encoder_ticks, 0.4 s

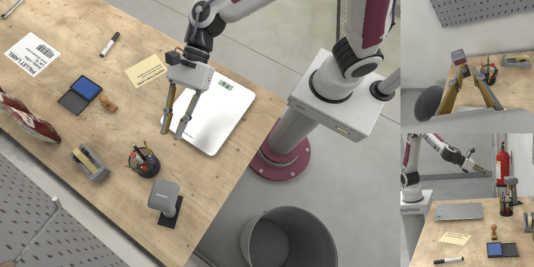R joints 46 20 98 -109 -49 80, 585 -305 240, 83 17 -53, 18 -98 -3, 26. Camera 720 -99 794, -28 -24 -93, -57 82 -4
2575,2277,3166,804,1485,2961,26

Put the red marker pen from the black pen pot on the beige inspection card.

2638,2436,2846,578,1278,3092,26
